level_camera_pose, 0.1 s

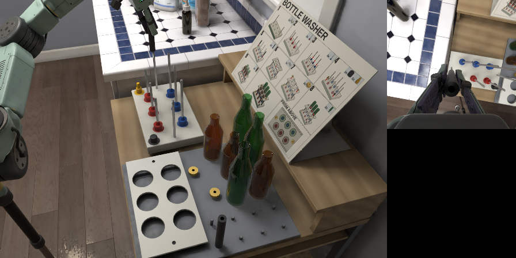R -135 499 978, 26 96 13, 45 0 -90, 18. Base. Camera 1582, 0 70 71, 100 -1 0
R466625494526596513545500410018 B500500500

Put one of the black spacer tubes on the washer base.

R466625494526596513544500410009
